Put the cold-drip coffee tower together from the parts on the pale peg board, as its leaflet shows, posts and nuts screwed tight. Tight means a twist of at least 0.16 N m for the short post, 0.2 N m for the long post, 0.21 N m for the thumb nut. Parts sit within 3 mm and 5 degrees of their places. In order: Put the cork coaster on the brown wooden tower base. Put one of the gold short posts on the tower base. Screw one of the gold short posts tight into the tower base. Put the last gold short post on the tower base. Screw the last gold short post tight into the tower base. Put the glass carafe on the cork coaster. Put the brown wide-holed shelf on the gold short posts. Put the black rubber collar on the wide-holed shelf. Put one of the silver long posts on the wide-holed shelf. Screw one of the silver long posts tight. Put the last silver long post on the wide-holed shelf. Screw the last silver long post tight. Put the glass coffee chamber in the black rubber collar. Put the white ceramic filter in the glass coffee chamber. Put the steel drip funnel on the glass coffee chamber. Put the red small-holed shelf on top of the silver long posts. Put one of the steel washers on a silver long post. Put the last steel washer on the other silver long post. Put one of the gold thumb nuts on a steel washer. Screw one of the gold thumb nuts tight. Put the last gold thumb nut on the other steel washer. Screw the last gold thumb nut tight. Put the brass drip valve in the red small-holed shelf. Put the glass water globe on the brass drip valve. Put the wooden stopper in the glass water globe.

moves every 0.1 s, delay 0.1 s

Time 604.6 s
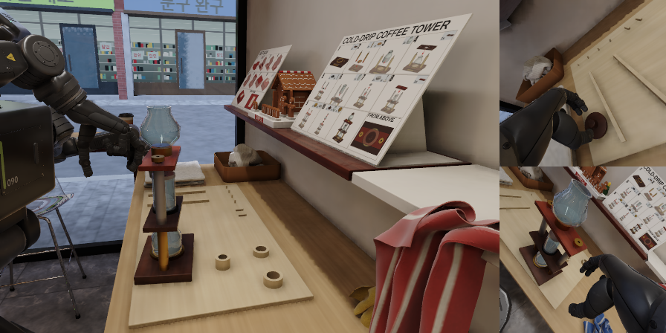C517 R435548410501600500583499556066t515507625i523587626m507587625r490540566l479539559e386510323 L410613592501600500406501467036t515479624i523428625m506428625r490460566l478461560e314578563

hold
hold
L501506499
L501514499
L500516499
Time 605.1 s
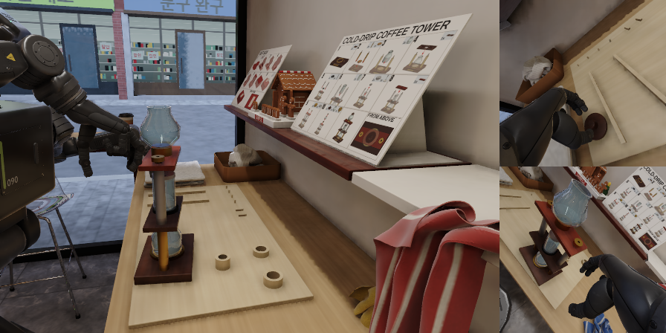C517 R435548409501600500583499556066t515507625i523587626m507587625r490540566l479539559e386510322 L410615592501600500406501467036t515479624i523428625m506428625r490460566l478461560e314578563

L500514499e499506496
L501508499
hold
L501499499
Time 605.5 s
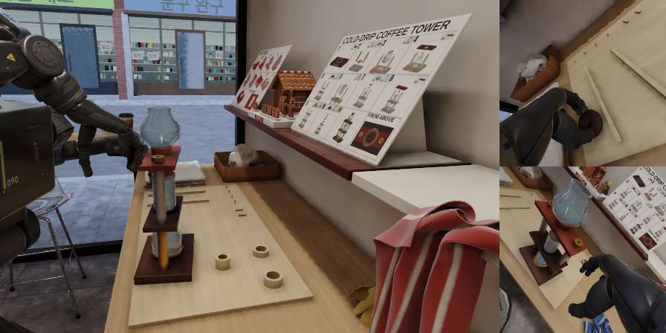C517 R435548410501600500583499556066t515507625i523587626m507587625r490540566l479539559e386510323 L410620592501600500406501467036t515479624i523428625m506428625r490460566l478461560e313580562

Lt500497500i500502500m500503500
Lt500495500i500505500m500505500
Lm500505500
Lt500496500i500505500m500505500
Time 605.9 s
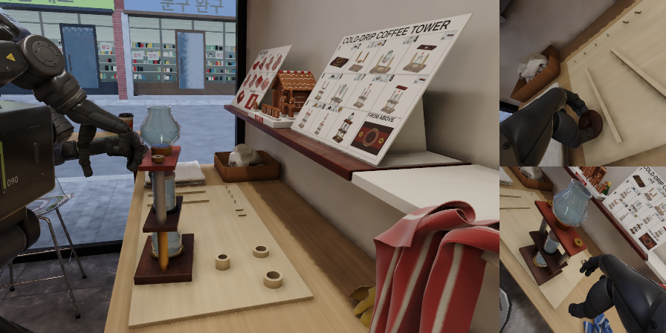C517 R435548409501600500583499556066t515507625i523587626m507587625r490540566l479539559e386510323 L410620592501600500406501467027t515474624i523432625m506432625r490460566l478461560e313580562

Lt500497500i500505500m500505500
Lt500497500i500505500m500505500
Lt500496500i500505500m500506500
Lt500496500i500505500m500506500
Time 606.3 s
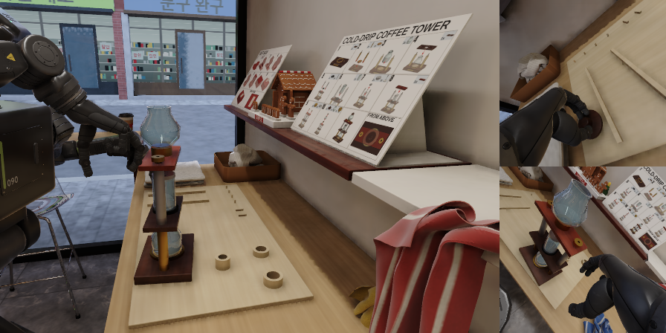C517 R435548410501600500583499556066t515507625i523587626m507587625r490540566l479539559e386510323 L410620592501600500406501467017t515471624i523438625m506439626r490460566l478461560e313580562

Lt500496500i500505500m500506500
Lt500501500i500505500m500501499
Li500505500m500500499
hold
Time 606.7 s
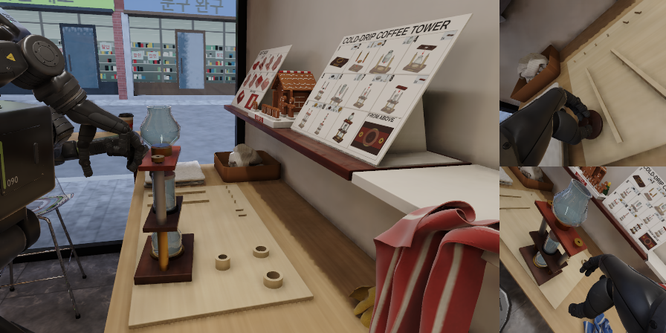C517 R435548409501600500583499556066t515507625i523587626m507587625r490540566l479539559e386510323 L410620592501600500406501467014t515471625i524444626m506440626r490460566l478461560e313580562

Lt500491498i500502499m500505499r500500499l501500499
Lt501485496i499503498m499508497r500500497l501500497
Lm499507498
L501497499i499504498m500507497r500500497l501500497
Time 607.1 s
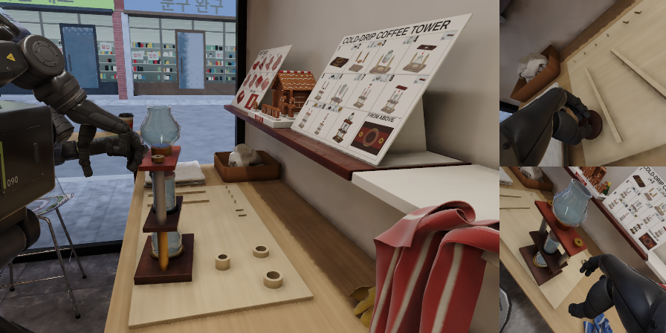C517 R435548409501600500583499556066t515507625i523587626m507587625r490540566l479539559e386510323 L410620592501600500406501467011t516469624i524445625m506441626r490460564l479461558e313580562

L502486499m500508497r500500497l501500497
L505473496r500500497
L515465485r500500497l500500498e511491512
L525463473e520492516
